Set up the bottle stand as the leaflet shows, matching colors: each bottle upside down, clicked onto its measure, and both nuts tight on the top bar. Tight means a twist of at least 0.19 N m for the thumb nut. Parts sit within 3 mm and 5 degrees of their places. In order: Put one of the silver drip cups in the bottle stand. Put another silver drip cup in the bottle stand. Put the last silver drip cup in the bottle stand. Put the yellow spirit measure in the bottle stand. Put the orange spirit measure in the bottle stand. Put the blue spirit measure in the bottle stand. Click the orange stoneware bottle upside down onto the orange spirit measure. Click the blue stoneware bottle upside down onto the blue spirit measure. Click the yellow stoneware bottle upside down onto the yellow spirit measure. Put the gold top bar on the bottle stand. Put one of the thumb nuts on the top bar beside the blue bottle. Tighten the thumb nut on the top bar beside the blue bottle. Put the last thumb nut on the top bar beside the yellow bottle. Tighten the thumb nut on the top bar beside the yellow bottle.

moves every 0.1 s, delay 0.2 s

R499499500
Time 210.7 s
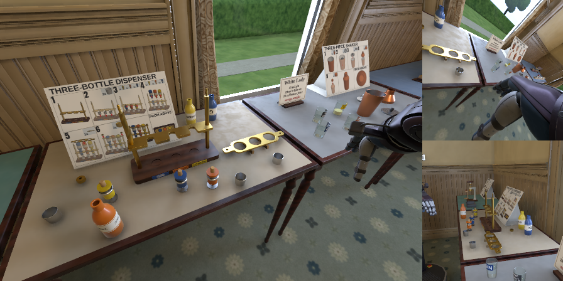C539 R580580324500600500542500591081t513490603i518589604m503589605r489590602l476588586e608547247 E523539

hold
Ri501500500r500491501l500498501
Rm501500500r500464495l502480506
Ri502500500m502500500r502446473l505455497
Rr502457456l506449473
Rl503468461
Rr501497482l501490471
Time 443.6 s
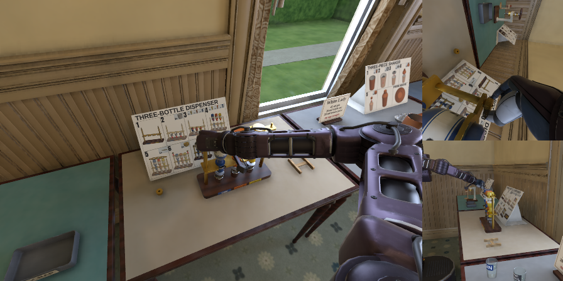C543 R494614365491557582401498490009t512526604i513558605m506536560r492534553l482533548e580568311 E477543

R497499498500508500500t507540475m500500497r500500498l500500498
R497499498500512500500
R497499499500514500500m500500497r500500498l500500498
R497499499500512500500e491502506
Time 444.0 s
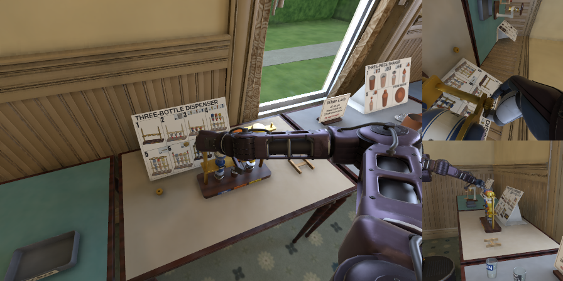C543 R494614365496557582400498497009t512526604i513558604m506536556r492534551l482534546e580569311 E477543

R497499496
R498499496m500501499r500501498l500501499
hold
hold
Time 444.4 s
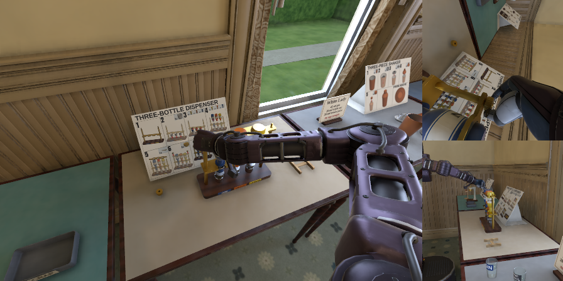C543 R495614365506557582400497509008t511527604i513558604m506536554r492534549l482534544e577570313 E477543

R497499496500508499500
R496499496500517499500
R494499496500521500500
R494499496500521500500r500501499l500500499
R494499495500521500500
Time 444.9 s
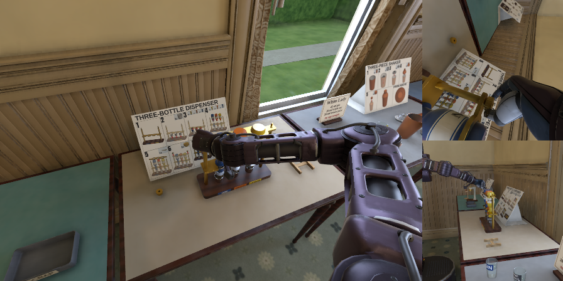C543 R494614365515557581402498519008t511527604i513558604m506537553r492535547l482535543e574571315 E477543

R493498492500520500500
R492498491500513500500t508535477
hold
hold
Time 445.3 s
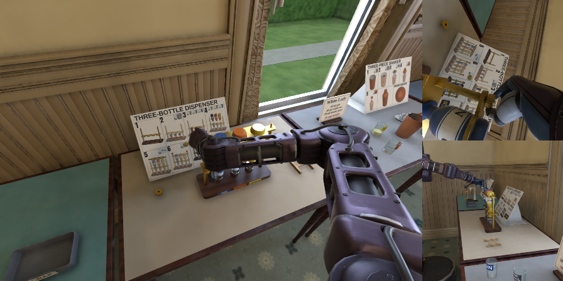C543 R495614365537557573412497547000t511533602i513554604m506537553r492536547l482535543e564575318 E477543

hold
Rt504518492i504481492
Rt500501500i500499500
Rt500498500i499502500
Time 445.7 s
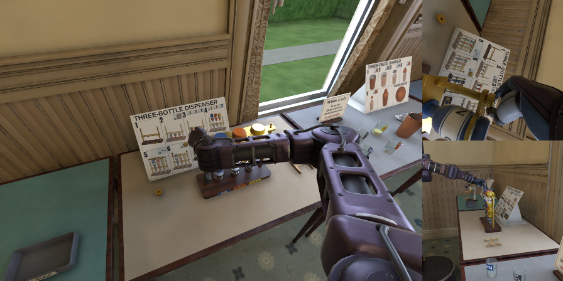C543 R495614365541557571414497552000t510533602i513553604m506537553r492536547l482535542e561576318 E477543

Rt500498499i498502499
Rt502493499i499506499m500500502r500500501l500500501
Rt504492500i500508500m500500505r500499503l500498504
Rt505492500i500508501r500498506l500499503
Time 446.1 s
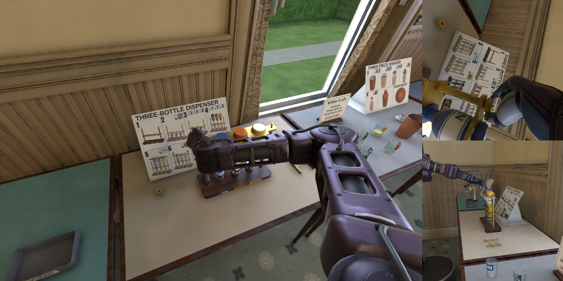C543 R494614364540557571414497551013t508523604i513559604m506537553r492536547l482535543e562576320 E477543

Rt503494501i500501501m500500505r500500504l501498503
Rt501498501m500500504r500500502l501500504
Rm500499504r500500502
hold
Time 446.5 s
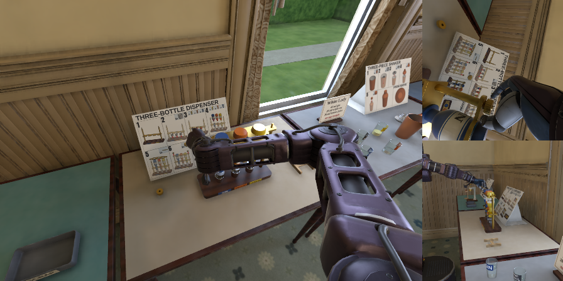C543 R494614364540557571414497550024t513514604i513565605m506537559r492534552l482533546e562576320 E477543

Rl500500501
Rr500500502
hold
Rl500500501
R500499499500497499500
R500499498500491499500
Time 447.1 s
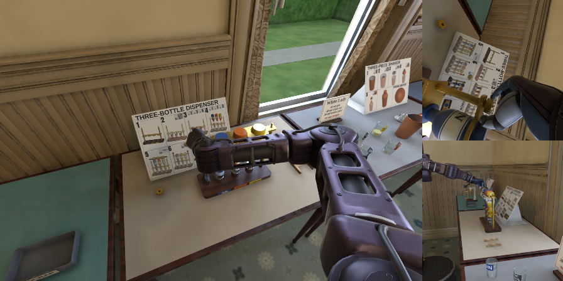C543 R494614364540557571414498550023t513515604i513564605m506536562r492534555l482533550e562576320 E477543

R501499498500485500500
R502500498500482501500
R503499498500480500500e525489489
R503499498500479500500
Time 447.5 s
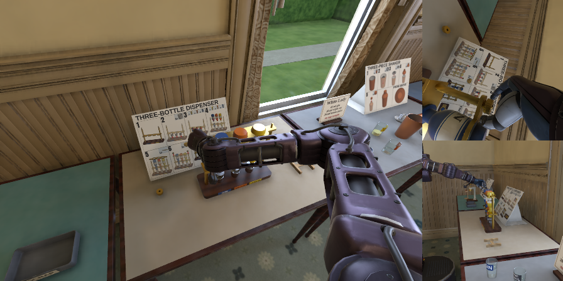C543 R494614364530557576408498538023t513515604i513564605m506536562r492534555l482533550e566575319 E477543

R502499498500480500500
R502500498500480500500
R502499499500481500500
R502499500500483501500
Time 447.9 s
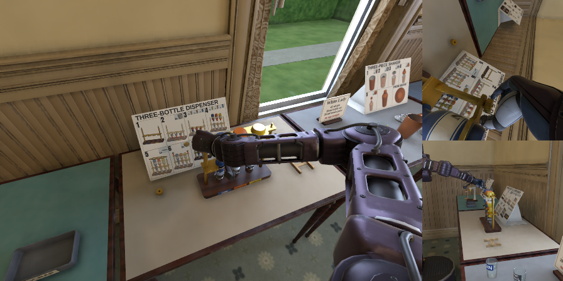C543 R494614364508557582401498511023t513515604i513564605m506536562r492534555l482533550e575571314 E477543

R501499499500489501500
R500499499500495500500
hold
hold
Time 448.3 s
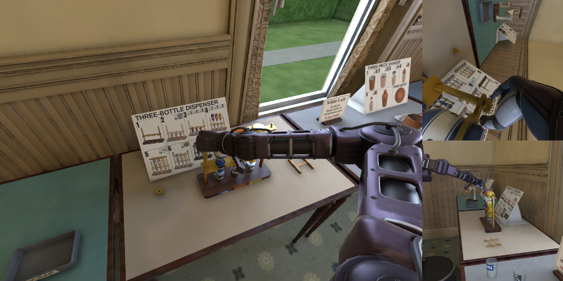C543 R495613365491557582400498491023t513515604i513564605m506536562r492534555l482533550e580568311 E477543

hold
Rt500505500i500496500
hold
Ri500496500
Rt500504500i500496500
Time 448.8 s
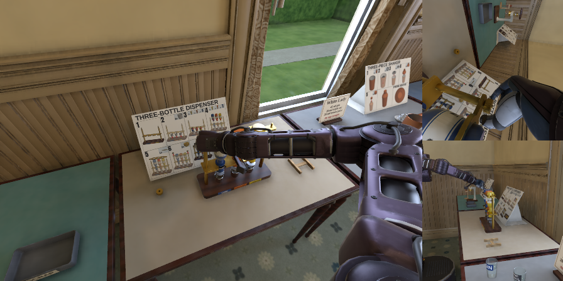C543 R495613365491557582400498491019t513517604i513562605m506536562r492534555l482533550e581568311 E477543

Rt500504500i500496500
Ri500501500
Rt500504500i500501500
Rt500507498i501492498
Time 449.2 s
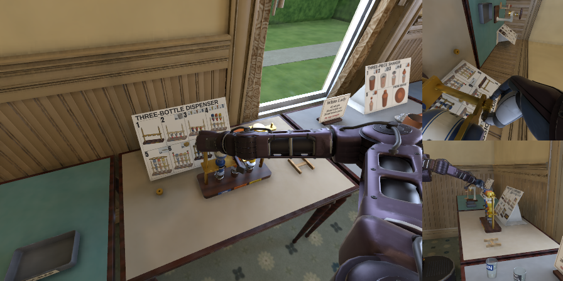C543 R494613365491557582400498491013t513522605i513559605m506536562r492534555l482533550e581568311 E477543

Rt502523491i504474491m500500498r500500498l500500498
Rt505536481i507462480m500500497
Rt505540476i507459475r500500497
Rm500500497l501500498
Rt503533483i506465482m500500497r500500498
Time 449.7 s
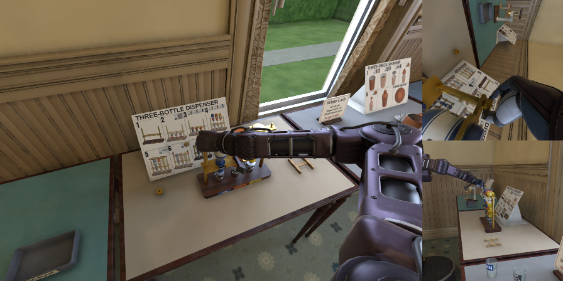C543 R495613365491557582400498491009t514525604i515557605m506536561r492534554l482533549e581568311 E477543

Rt503531485r499500498l501500498
Rt504534481i507462479m500500497r499500498l500500498
Rt504538477i508459475r500500498
R498500501500502500500m500500497r500501498l500500498
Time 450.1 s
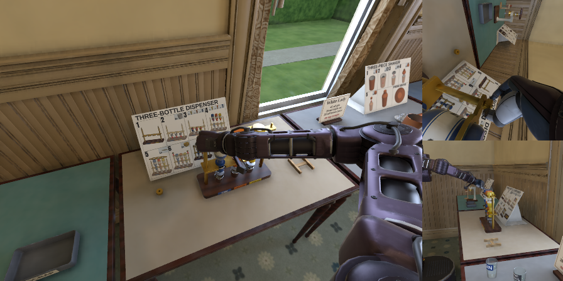C543 R495613364491557582400498491008t514526604i513557605m506536557r492534551l483533547e581568311 E477543

R497500501500507500500r500501498
R497500501500512500500m500501498l500501498
R497500501500514500500
R498499501500511500500
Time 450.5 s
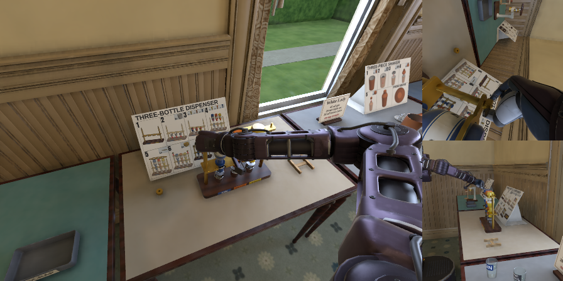C543 R494614364496557582400498497008t513527603i513557605m506536554r492535548l482533544e580568312 E477543

R498499501501506500500m500501500r500501499l500501499
hold
hold
R499500502500501500500
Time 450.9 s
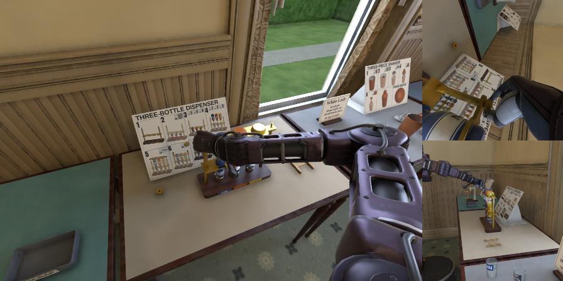C543 R494613364506557582400498509008t513526604i513557604m506538553r492535547l482535543e577571313 E477543

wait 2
R498500503500509499500
R497499504500517499500
R497499504500521500500e478506512
R497499505501522500500t507539476i507461477e475505513
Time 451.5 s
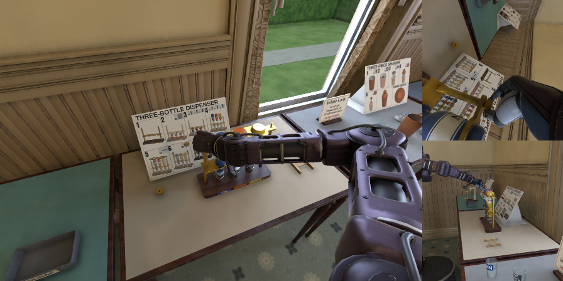C543 R494614364509558581401498512009t512526604i513557604m506538553r492536547l482535543e576571314 E477543

R498500505501522499500
R499500508501521499500t505536478i507463478
R501500508501515500500
Rt502532480i506464479
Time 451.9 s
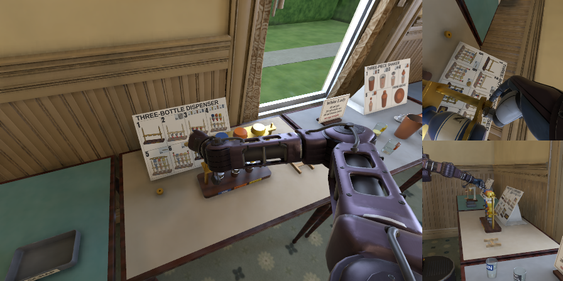C543 R494613364531558576408498539005t515528603i514555604m506538553r492536547l482535543e567574320 E477543

hold
Rt502534479i506464478
hold
R504501508t502531482i505467481l500500501
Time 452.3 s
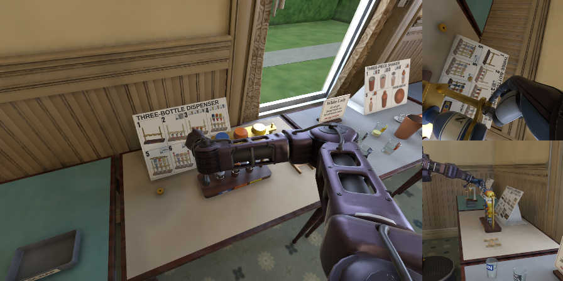C543 R494613364540558572413498550003t517530602i514553604m506538553r492536547l482535543e563576322 E477543

Rt499515494i502482494m500499504r500500501l501499503
Rt497494501i499502501m500499507r500498506l501498506
Rt496486502i498511502m500501506r500498507l500499504
Rt495484501i497513501m500500505
Rt494486501i497510500m500499504r500500503l500500501
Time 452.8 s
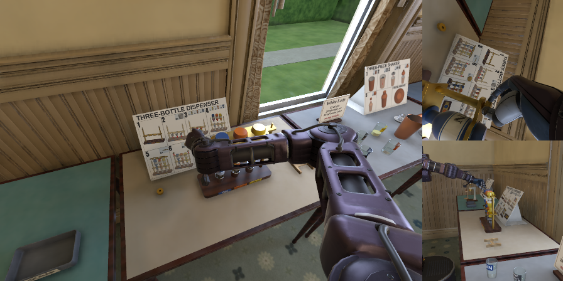C543 R493613364540557572413498550006t517527603i515554604m506537558r492534551l482533547e562576322 E477543

Rt498495500i499503500l501499502
Rt500501500i500499500r500500501
hold
Rl500500501
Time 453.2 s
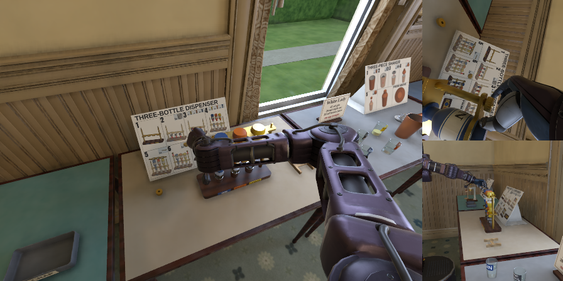C543 R494614365541557571414498551026t512512604i512566605m506536563r492534555l482533549e562576320 E477543

hold
hold
R500499498500493500500
R501499497500486500500
R502499497500481500500
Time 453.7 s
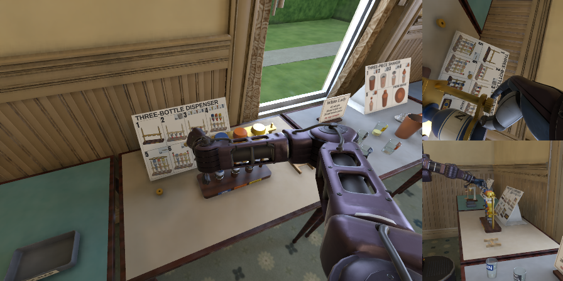C543 R494614365541557571414498551023t512515604i512564605m506536563r492534555l482532550e562576320 E477543

R502499497500480500500
R502500498500479500500
R502500498500479500500
R502500498500481500500
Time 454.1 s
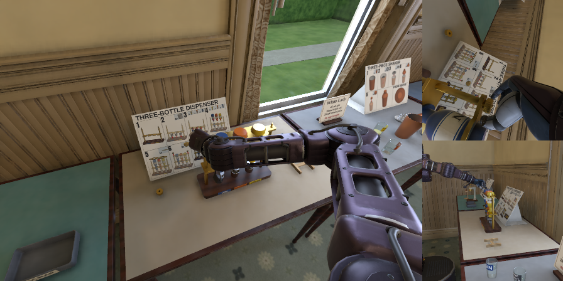C543 R494614365523557579405498530023t512515604i512564605m506536563r492534555l482532550e570573317 E477543

R501499498500484500500
R500499499500490500500
hold
hold
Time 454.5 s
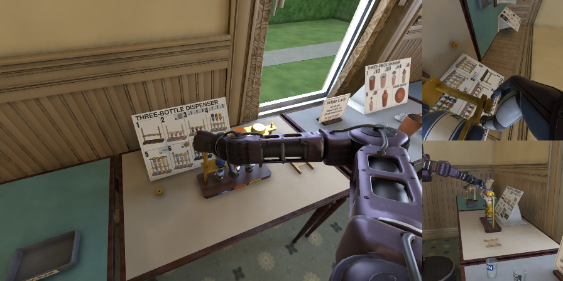C543 R494614364502557582400498504023t512515604i512564605m506536563r492534555l482532550e578571313 E477543

hold
Rt500504500i500495500
hold
Rt500504500i500495500
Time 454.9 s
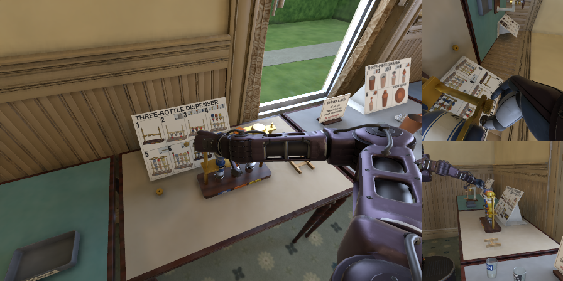C543 R494614364499557582400498501023t512515604i512564605m506536563r492534555l482532550e579570312 E477543

Rt500504500i500495500
Ri500495500
Rt500504500i500499500
Rt500504500
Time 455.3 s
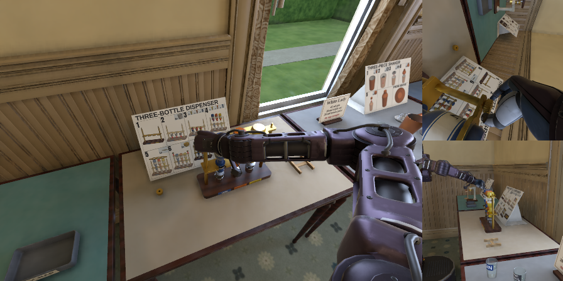C543 R494614364499557582400498501015t512520604i512559606m506536563r492534555l482532550e579570312 E477543

Rt500501500i500496499
Rt501514496i503481494m500500498r500500499l500501499
Rt503528489i506468486m500500497r500500497l500500498
Rt505537481i508461478l501500498
Ri508463479m500500497l501500498
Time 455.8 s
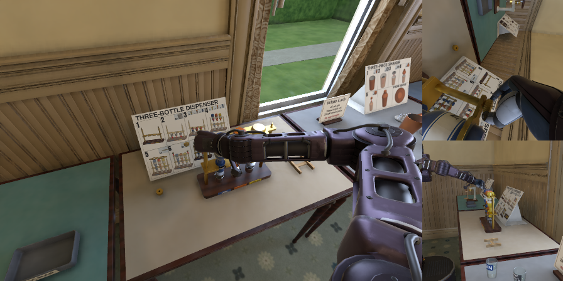C543 R494614364499557582400498501011t513523604i513557605m506536562r492534555l482533550e579570312 E477543

Ri508463479r500500498l501500498
Rm500500497r500500498l500500498
Rm500500497r500500498l500500498
hold
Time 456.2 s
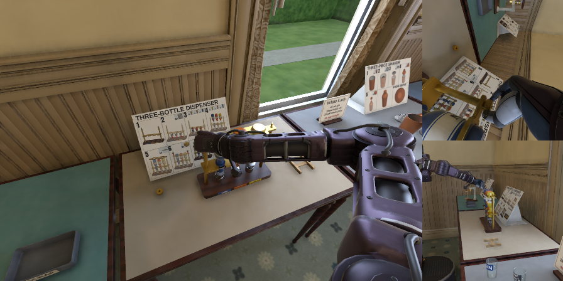C543 R494614364499557582400498501009t513524604i513556605m506536558r492534552l483533547e579570312 E477543

R499500500500503500500m500500497r500500498l500500498
R499500500500507500500
R498500500500510500500
R498500501500511500500m500501499r500501499l500501499e491502506
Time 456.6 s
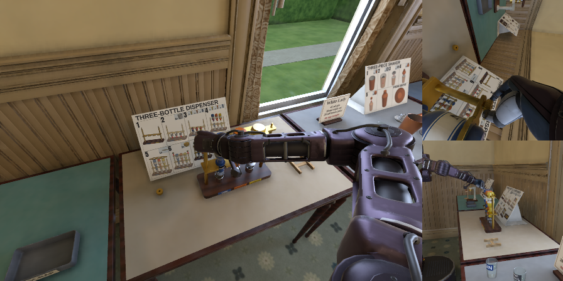C543 R494614364501557582400498503009t513524604i513556605m506536555r492533550l482533545e579570313 E477543

R499500501500509500500
hold
R500500501500503500500m500501499r499501499l500501499
hold
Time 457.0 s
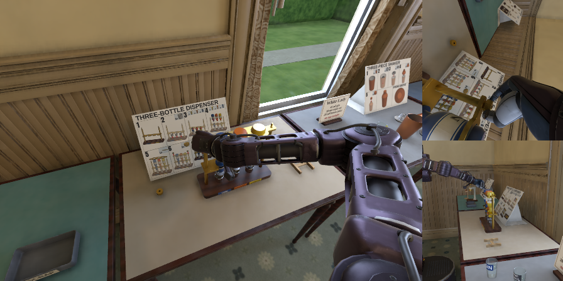C543 R494614364511557581401498515010t513524604i513556605m506537553r492534548l482534544e576571315 E477543

hold
R499500502500507500500
R499500502500513500500r500501499
R499500502500511500500
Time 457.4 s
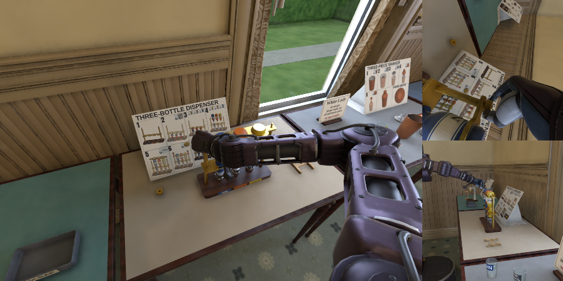C543 R494614364512557581401498517010t513524604i513556605m506538552r491535548l482535543e575572315 E477543

hold
R501500503501502499500
hold
hold
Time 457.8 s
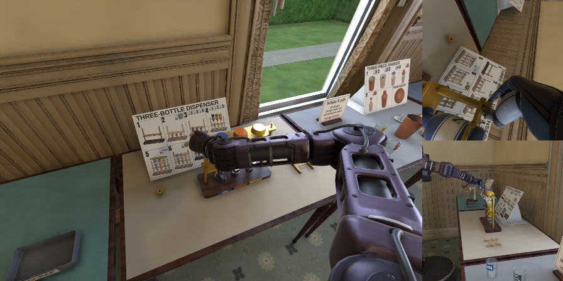C543 R494613364521558579404497527006t515527603i513553604m506538552r491536547l482535543e572573317 E477543

R502501508500508500500
R501501509500514500500
R502501509500512500500
Rt500530484
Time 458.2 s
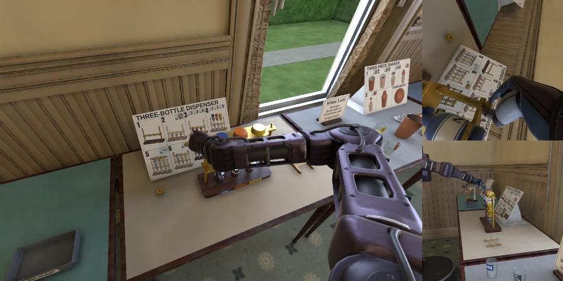C543 R493613364525558578405498532004t517529602i513553604m506538552r491536547l482535543e570574318 E477543

R505501509
Rt501531483
hold
R505501509501505499500
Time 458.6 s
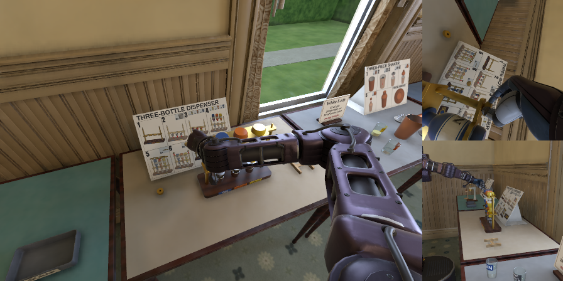C543 R493613364530558576408498539004t517528603i514552604m506538552r491536547l482535543e567575320 E477543

R504501510501512499500
R504501510501514500500
hold
hold
hold
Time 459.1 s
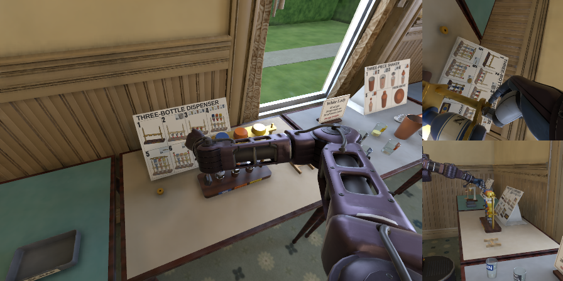C543 R493613364538558572412498548004t516528603i514551604m506538552r491536547l482535543e563576321 E477543

Rt501528486i505471484m500500501r500500501
Rt499514495i502486494m500499504r500500503l500500501
Rt497495501i499506501m499499507r500498507l500499504
Rt496488501i498513501m499500506r500499505l501498506
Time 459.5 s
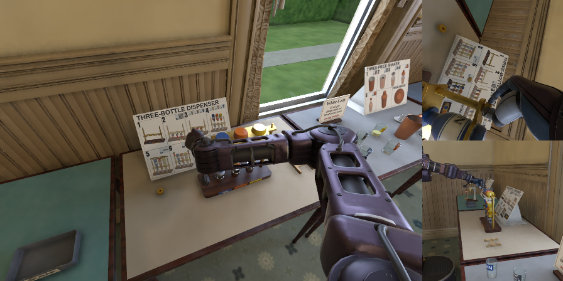C543 R493613364539558572413498549004t517528603i514550604m506538553r491536547l482535543e563576322 E477543

Rt495486501i498514501m500500505
Rt495488500i498510500m500500502r500500502l500499503
Rt498496500i499504500m500499503
Rt500500501i500499500l500500501
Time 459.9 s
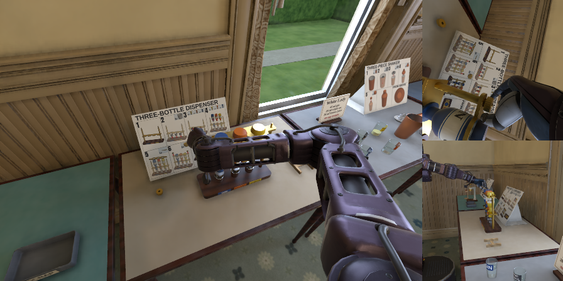C543 R494614365540557571414498551022t513516604i513564605m505537560r492534553l482533549e562576320 E477543

Rr500500501
Rt501502500
R500500499
Ri500499500
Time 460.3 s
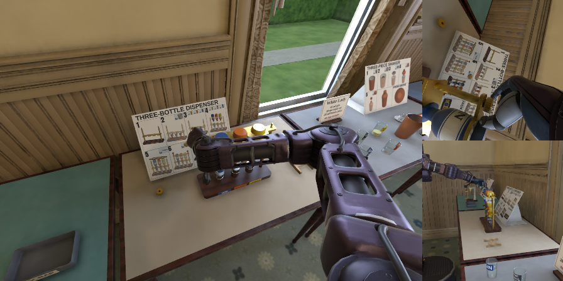C543 R494614365540557571414498551024t512514605i512565605m505536563r492534555l482533550e562576320 E477543

hold
R499499499500499500500
R500499498500494500500
R501499498500487500500
R502500497500482500500e523490491
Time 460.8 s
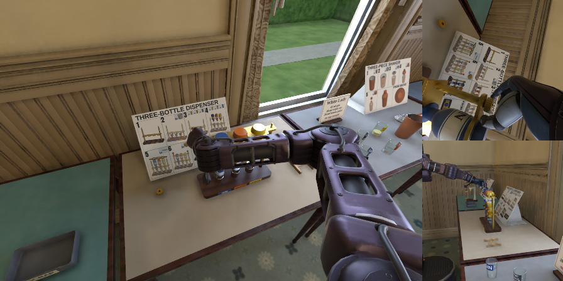C543 R494614365539557572413498550022t513515604i512564605m505536563r492534555l482533550e563576320 E477543

R502500497500480500500
R502500497500482500500
R501499498500485500500
R500499498500491500500
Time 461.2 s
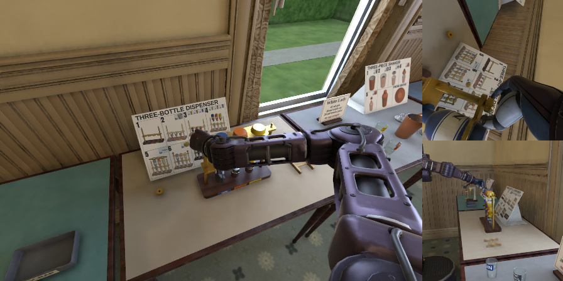C543 R494614365521557579404498527022t513515604i512564605m505536563r492534555l482533550e570573317 E477543

R500500499500496500500
hold
hold
hold
